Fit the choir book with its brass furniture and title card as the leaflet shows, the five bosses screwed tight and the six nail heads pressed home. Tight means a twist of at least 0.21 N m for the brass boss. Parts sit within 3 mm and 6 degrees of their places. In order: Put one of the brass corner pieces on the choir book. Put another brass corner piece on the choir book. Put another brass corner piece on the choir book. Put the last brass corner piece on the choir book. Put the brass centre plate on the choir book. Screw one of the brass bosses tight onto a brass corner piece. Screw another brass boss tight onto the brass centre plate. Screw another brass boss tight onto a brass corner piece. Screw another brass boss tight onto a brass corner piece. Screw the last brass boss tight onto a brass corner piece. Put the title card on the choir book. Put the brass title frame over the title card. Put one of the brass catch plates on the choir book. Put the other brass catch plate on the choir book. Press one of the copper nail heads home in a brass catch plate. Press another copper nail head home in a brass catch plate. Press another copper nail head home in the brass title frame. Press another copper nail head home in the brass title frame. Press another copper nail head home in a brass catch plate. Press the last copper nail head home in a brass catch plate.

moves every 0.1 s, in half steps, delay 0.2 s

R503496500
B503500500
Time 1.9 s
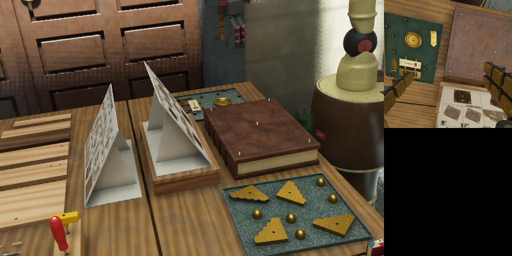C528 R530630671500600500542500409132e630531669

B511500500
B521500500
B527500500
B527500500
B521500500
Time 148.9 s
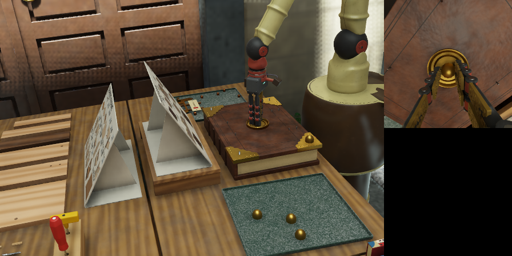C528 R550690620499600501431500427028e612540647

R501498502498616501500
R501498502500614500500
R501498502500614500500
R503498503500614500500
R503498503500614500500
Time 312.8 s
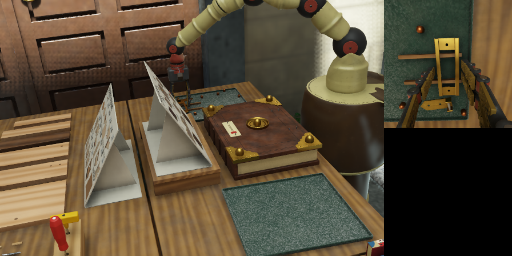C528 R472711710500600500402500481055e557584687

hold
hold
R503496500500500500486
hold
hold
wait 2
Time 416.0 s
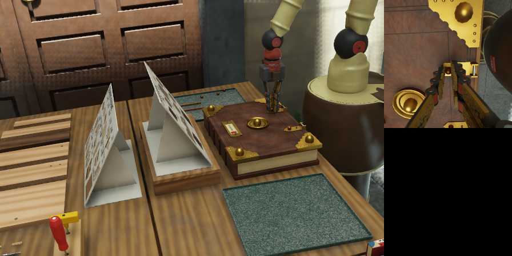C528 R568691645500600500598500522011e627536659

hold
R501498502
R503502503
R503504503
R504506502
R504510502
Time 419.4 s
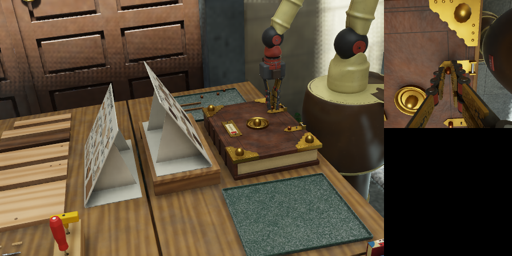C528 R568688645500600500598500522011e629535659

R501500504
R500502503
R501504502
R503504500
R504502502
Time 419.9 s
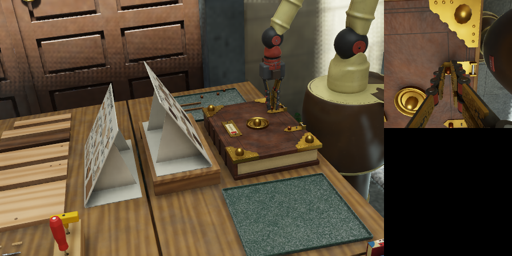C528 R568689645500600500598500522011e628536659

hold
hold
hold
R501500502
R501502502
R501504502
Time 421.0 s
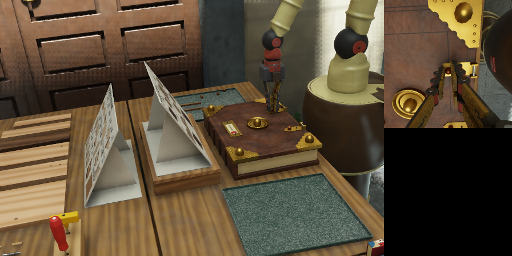C528 R568691645500600500598500522011e627536659

R504512502
hold
hold
R503508503
R503504503
R503500503
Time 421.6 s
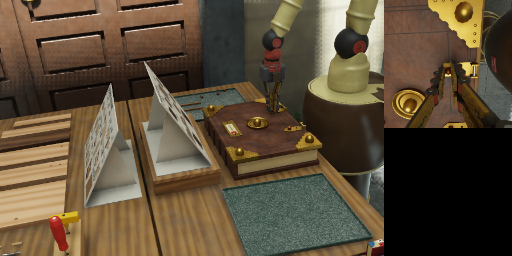C528 R568691645500600500598500522011e627536659

R503496503
hold
hold
hold
hold
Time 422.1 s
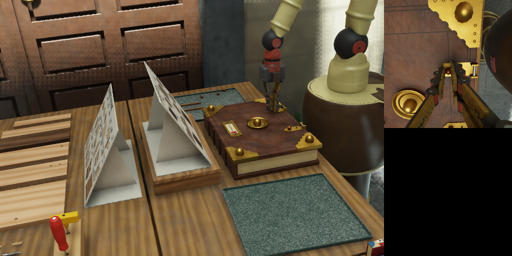C528 R568691645500600500598500522011e627536659

hold
hold
hold
R503494503
hold
hold
R503494503500500500514
R503494503500500500508
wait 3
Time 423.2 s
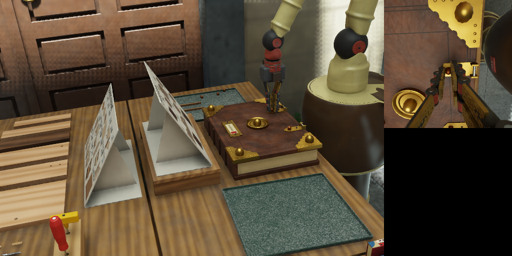C528 R568691645500600500598500522012e627536659

hold
R500498500
hold
hold
hold
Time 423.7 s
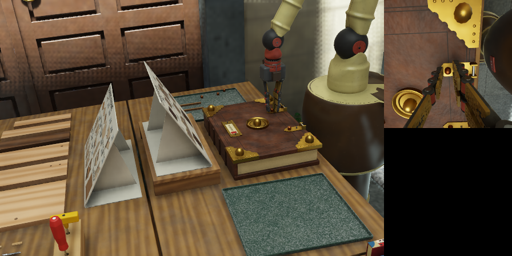C528 R568691645500600500598500522019e628536659

R501474502
R499450506
R492436525
R485440548500498500500
R473462571500486500500
R464486583502472499500
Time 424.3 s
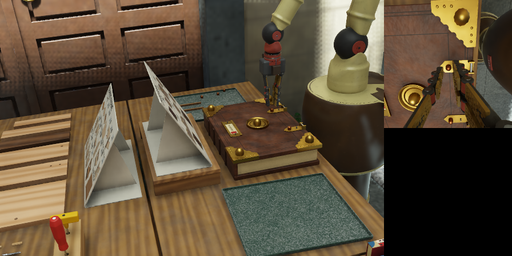C528 R567680650500600499597501522019e636533661

R462500590502464499500
R464500591502462499500
R468500593503460500500
R468502593503460500500
R466500595501460502500
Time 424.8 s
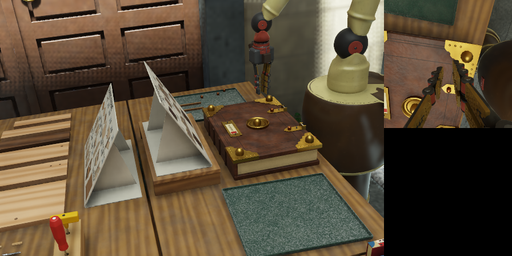C528 R558679669501600499589500546019e629534665

R462498593501460502500
R462500593504460502500
R466500592504460502500
R468502591503460500500
R470502586503462500500
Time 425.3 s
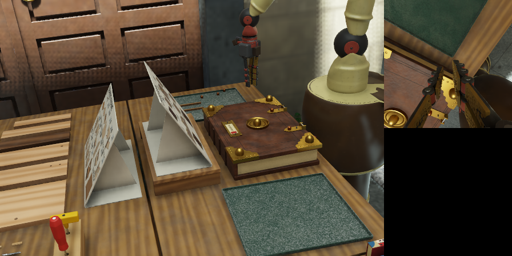C528 R548679694500600499565501576019e619536673

R480502558503474500500
R493500526
hold
hold
hold
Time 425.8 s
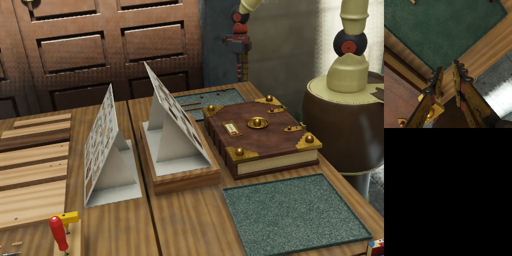C528 R543680707501600499550500587019e614538678

hold
R498498507500510500500
R497500515500520500500
R495500522500530500500
R494502528500536500500
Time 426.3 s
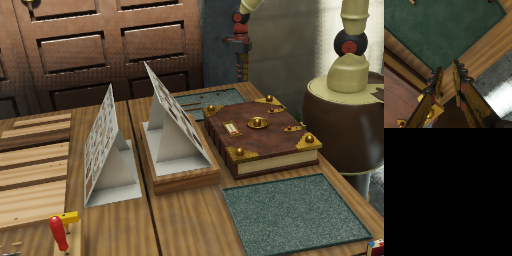C528 R543680707500600500554500584019e613539679

R493502529501538502500
R493504529501538502500
R491502528500540500500
R490502529500540500500
R490502529502538499500
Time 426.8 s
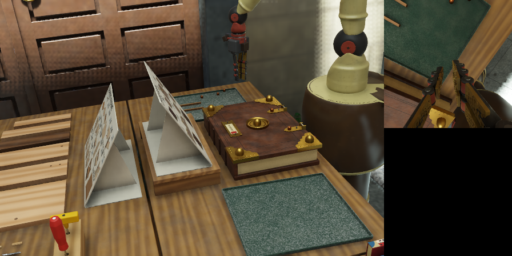C528 R541681715500600499580500560019e610541683

R490504529503538500500
R490502529501540502500
R491504528501540502500
R490504529500538500500
R490504529500538500500
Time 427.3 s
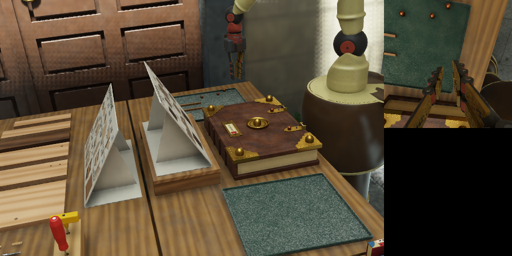C528 R537683723500600500596500529019e606543687

R490504529501540502500
R491502528501540502500
R493504526501538502500
R491504528500538500500
R491504528500538500500
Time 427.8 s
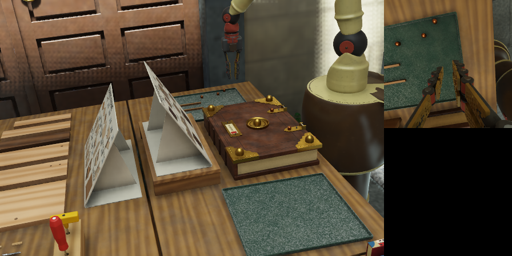C528 R534685730500600500600500495019e602546691

R490502529500540500500
R493502529501540502500
R491502530503540500500
R491502530503538500500
R490502529500538500500
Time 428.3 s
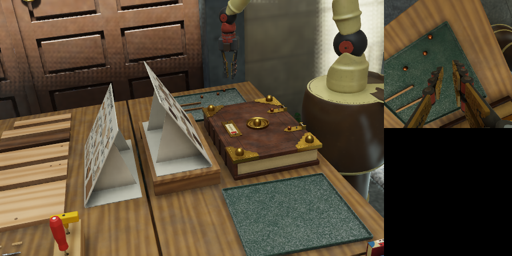C528 R531687738500600500592500461019e599549695

R490506529500538500500
R491508528500540500500
R495510525501540502500
R496512524501540502500
R495516522501538502500
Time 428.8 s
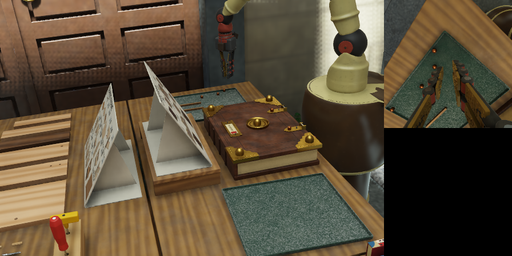C528 R528689746500600500573499432019e595553700

R493518523500538500500
R494520521500538500500
R495522519501540502500
R497522515501540502500
R499522514501538502500
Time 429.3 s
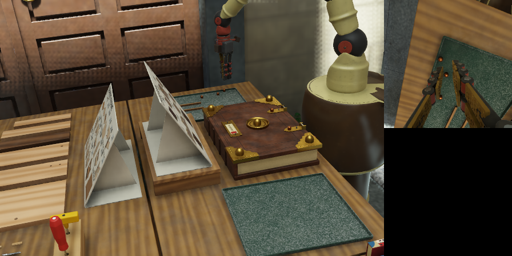C528 R526694751500600499549499413019e591557705

R497520513500534500500
R498522510500530500500
R498518510500518500500
R499512508
hold
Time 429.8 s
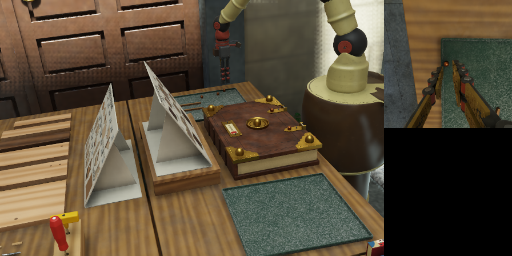C528 R525701755500600500520500402019e588562708

R503498500501500502500
hold
hold
hold
hold
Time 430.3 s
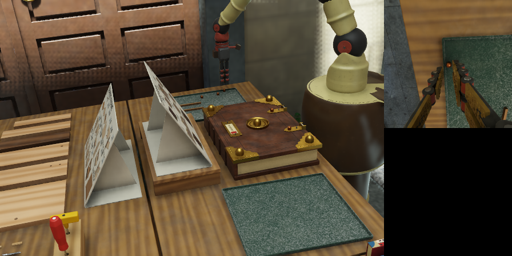C528 R525702755500600500519500402019e588562709

hold
R503496497
hold
hold
R503496497
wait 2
R503512500
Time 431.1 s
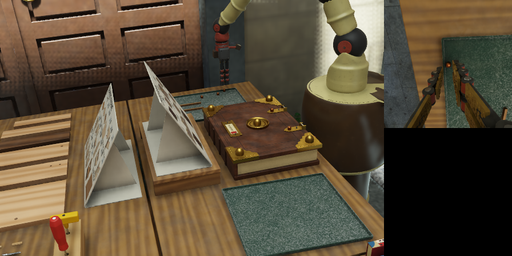C528 R525702755500600500520500402019e588562708

R504528499
R503534497
R502524499
R502514499
R503506497
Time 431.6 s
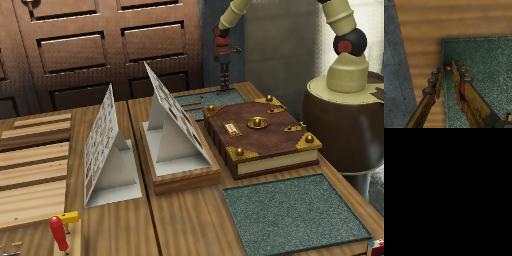C528 R525709755500600500520500402019e586566710

R503500495
R504498492
R504496489
R504496489
R506496488
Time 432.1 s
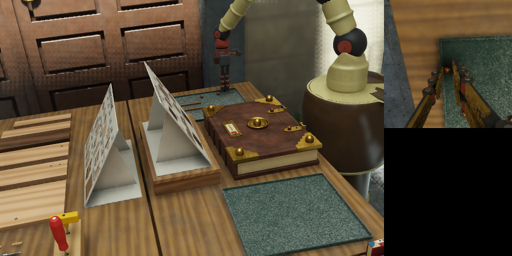C528 R525709754500600500520500402019e586566710

R506498488
R506498488
R506500488
R506500488
R505500491
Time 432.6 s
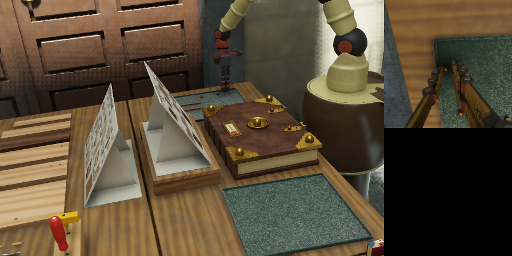C528 R526709751499600500520500402019e586565708

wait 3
R504496499
R504494499
R503496503
R501498504
R501498504
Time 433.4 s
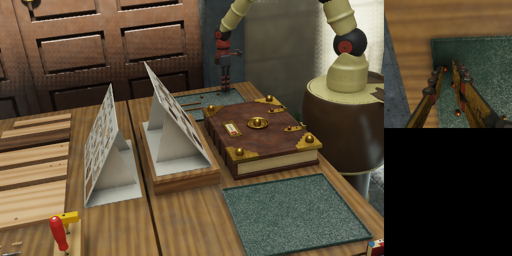C528 R526709750500600500520500402019e586564708

hold
hold
hold
R501498502
R501500504
R502504506
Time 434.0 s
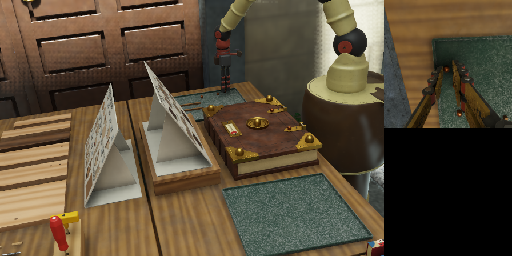C528 R526709751500600500520500402019e586565708

R503504503
R503504500
hold
hold
R503496497500500500496
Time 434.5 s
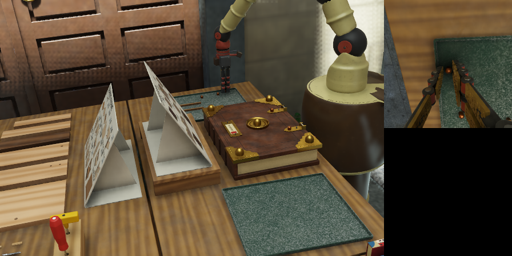C528 R526711752500600500520500402019e585566709

hold
hold
R503498500500500500506
hold
hold
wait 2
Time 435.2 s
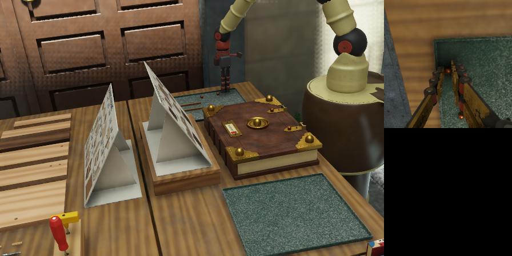C528 R526711752500600500520500402015e585566709

hold
R502498499500500500485
hold
hold
hold
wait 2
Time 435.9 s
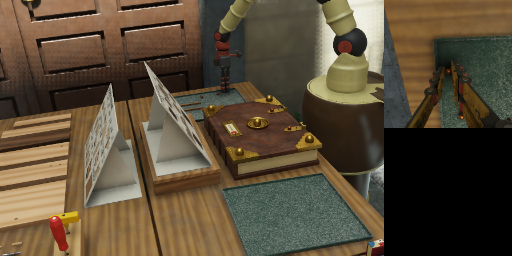C528 R525711752500600500520500402013e585566709

hold
hold
hold
hold
R502470499
R502442499
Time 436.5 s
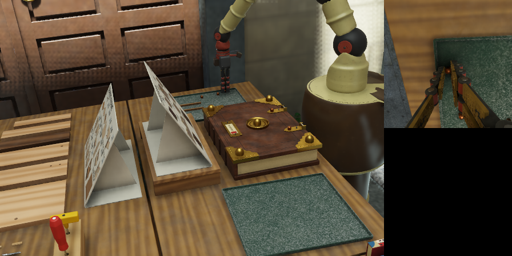C528 R525711752500600500520500402012e585566709

R500412500
R503402497
R502394499500506500500
R502398493500512500500
R503412472499520498500
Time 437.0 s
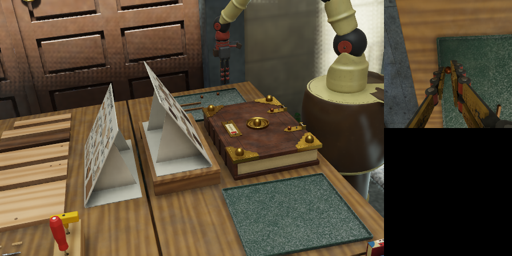C528 R525694752500600500519500402012e592556704

R504430445499528498500
R506460418499532498500
R504484404500530500500
R504500397498530501500
R502502398497532500500
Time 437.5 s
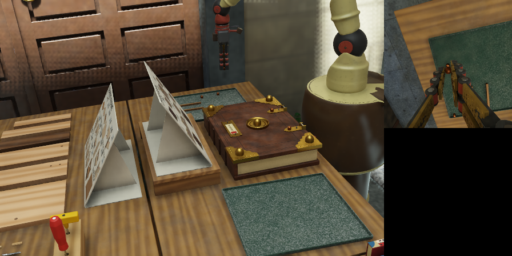C528 R526677740500600501498501400012e599547693

R503500399497532500500
R506500400497530500500
R508498396498530501500
R507496394498532501500
R505496395498532501500
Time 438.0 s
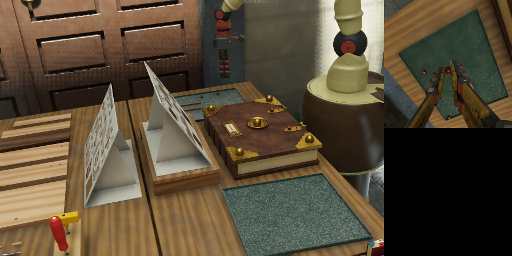C528 R526678711500600501468501405012e602543681

R504498397497530500500
R502498398497530500500
R502500398497530500500
R505500398498532501500
R506500397498532501500
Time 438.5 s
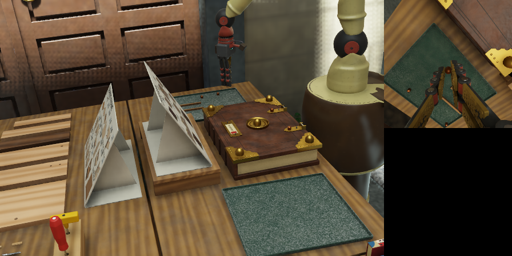C528 R526679685500600501444501417012e605541671

R506498397498532501500
R506498397497530500500
R504496397497530500500
R502496395497530500500
R499498395498532501500
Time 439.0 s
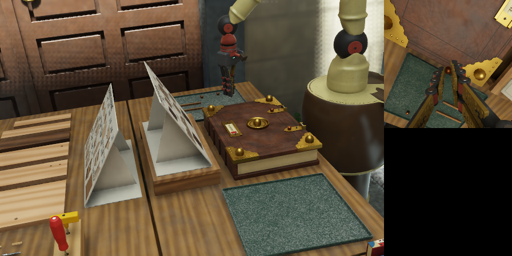C528 R527679662500600501425501434012e606540662

R501500396498532501500
R502498395497530500500
R504496397497530500500
R502494395497532500500
R504496397498530501500
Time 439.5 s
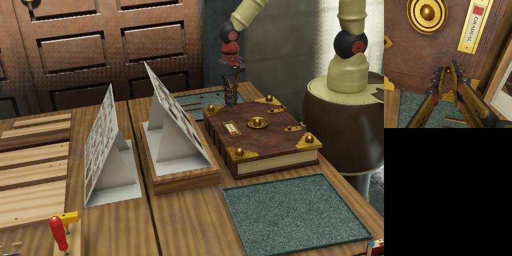C528 R527679632500600501409501459012e604541652

R504498397498524501500
R502500401497518500500
R501508409497510500500
R499518426
R500534459
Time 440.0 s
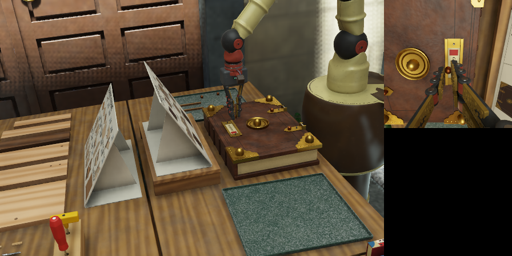C528 R528680609500600501403500477012e601544641

R500540487
R499528506
hold
R501498504
hold
